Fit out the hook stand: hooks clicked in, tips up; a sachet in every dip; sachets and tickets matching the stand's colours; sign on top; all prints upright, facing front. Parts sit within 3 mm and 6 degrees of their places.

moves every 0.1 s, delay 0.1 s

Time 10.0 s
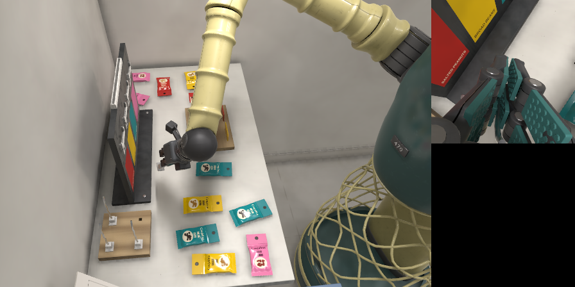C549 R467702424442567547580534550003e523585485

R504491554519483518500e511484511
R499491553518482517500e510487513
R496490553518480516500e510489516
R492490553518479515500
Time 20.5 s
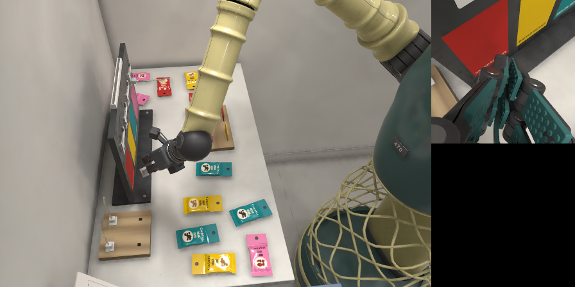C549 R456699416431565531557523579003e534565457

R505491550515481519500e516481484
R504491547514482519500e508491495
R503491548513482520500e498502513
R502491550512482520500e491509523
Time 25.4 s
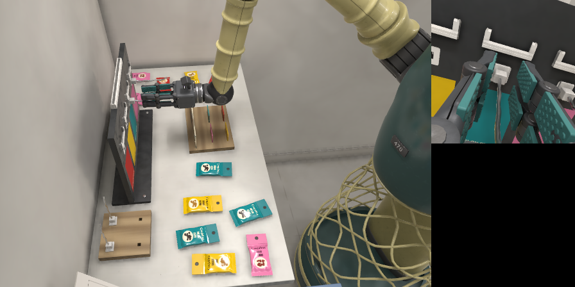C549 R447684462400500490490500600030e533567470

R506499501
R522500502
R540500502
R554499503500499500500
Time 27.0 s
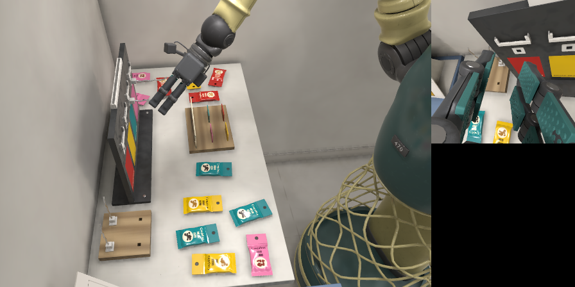C549 R463652418441568456505558581030e573535494

R474480455494518474500
R474485456497521476500
R474491459501524478500
R472495465504525481500e482505423
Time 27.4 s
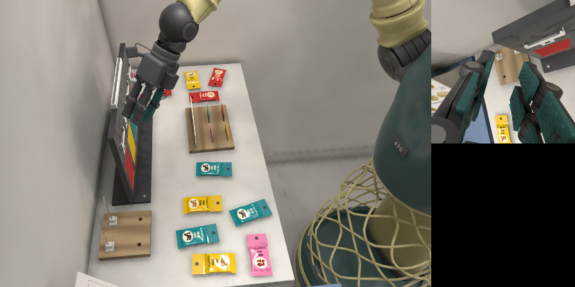C549 R452646400458585469551551569030e563538476

R472498469506526483500e482512422
R472499471507527483500
R473499471508527484500
R474500471508526484500
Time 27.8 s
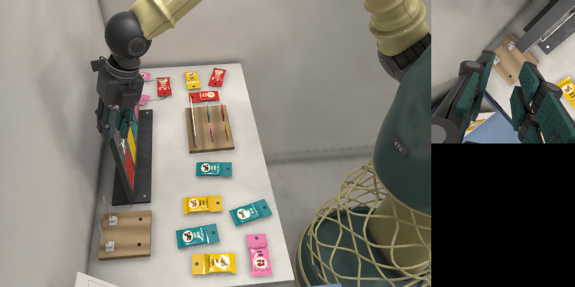C549 R438645385477597495588523541030e554547443

R475503473507525485500
R477511478507522487500
R482531485506517489500
R487550492504512493500e470549482
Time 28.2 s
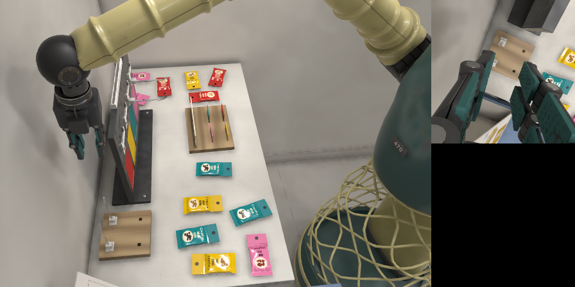C549 R430651376496600507599503516030e539570422

R492562501502507497500
R497565506
R500563507
R500558506
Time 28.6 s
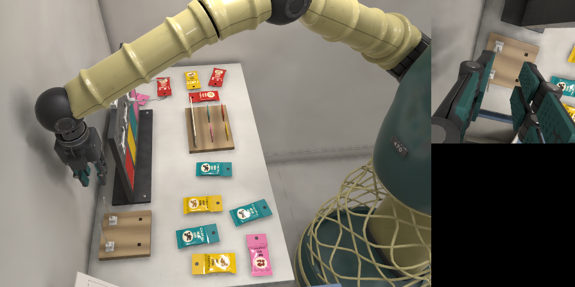C549 R428678377500600509600500509030e532583420

R500544505
R500529504
R501512502
hold
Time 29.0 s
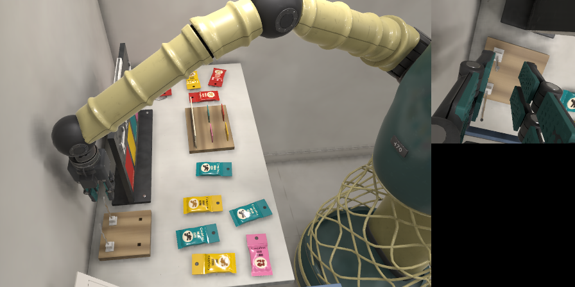C549 R428692379499600509600500510030e529588419

hold
hold
hold
R496514504500498500500
R493529508500496500500
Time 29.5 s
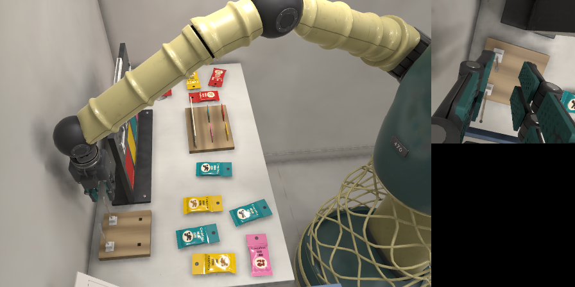C549 R427694379499600509599500511030e528589419

R494542507e487523505
R497546504
R500540502
R501529501
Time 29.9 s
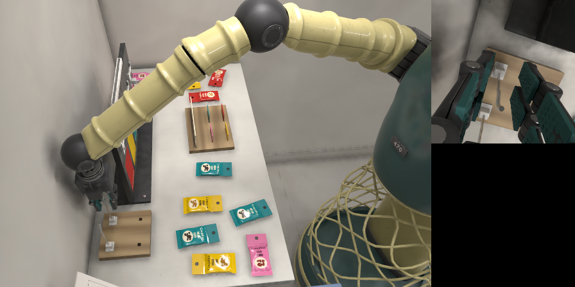C549 R426713381499600509599500513030e524599420

R501515501
hold
hold
R500499499500500500470
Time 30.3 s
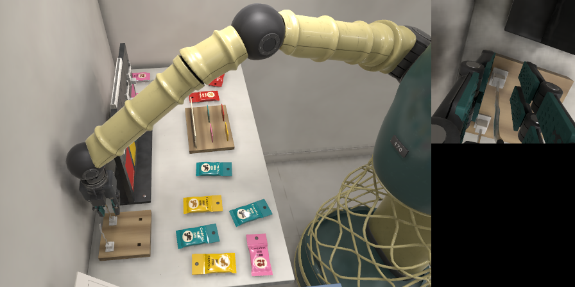C549 R426716382499600509599500513030e523601419

hold
R500501500
hold
hold
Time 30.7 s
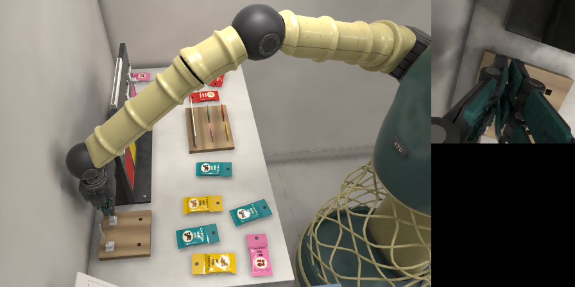C549 R426717382499600509599500513003e523601419

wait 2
R501485500500499500500
R502472499500497501500
R507472497500488505500
R512484495501477509500
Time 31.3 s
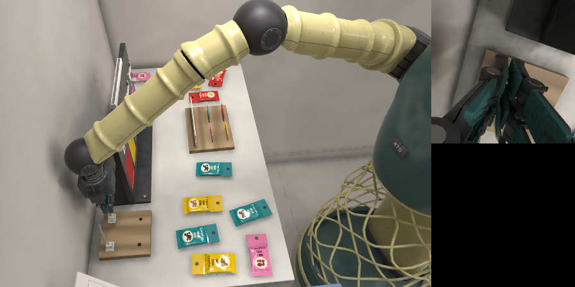C549 R427708381495600508598503521003e526593420

R514492493501471511500
R515495493500470512500e515466508
R515496493500471512500e513470511
R515496493500470512500
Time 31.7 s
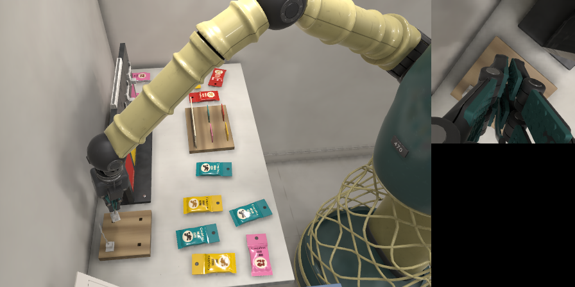C549 R433706378474597502577519561003e533578422

R516497492500470511500
R516497492501470511500
R516497493501470512500
R516497493500470512500
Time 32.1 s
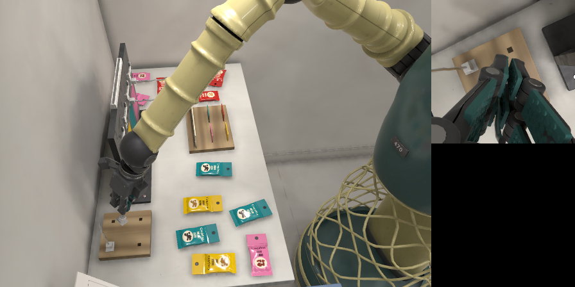C549 R439705375461592490543527586003e538569427

R515497493500471512500
R515497493500471512500
R516497494500470512500
R517497496500470512500
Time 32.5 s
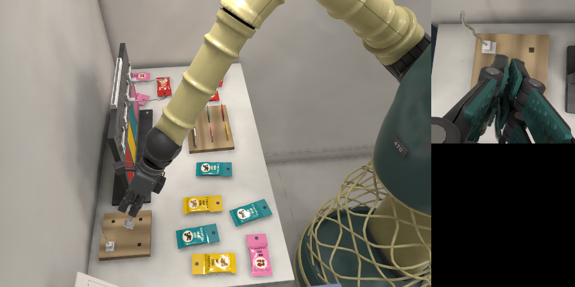C549 R447703372453582468489530595003e539565434

R517496498501471513500e500494514
R516496500501472515500e505493502
R518495502501473517500e509493491
R518495508500475519500e511493483
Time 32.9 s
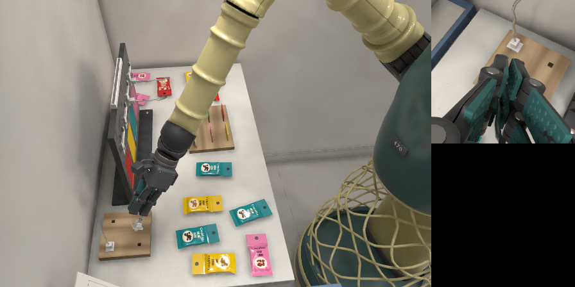C549 R453702372453574451449523583003e541561436

R518494519499478522500e514494474
R516493529498484525500
R513490542496495526500
R508489555493507526500
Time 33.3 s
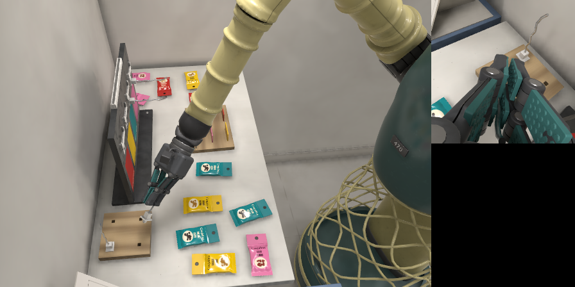C549 R461699381447555436424501564003e546560426

R502490561490517524500
R498492561489523520500
R497493560488526517500e480519510
R497493561487527517500
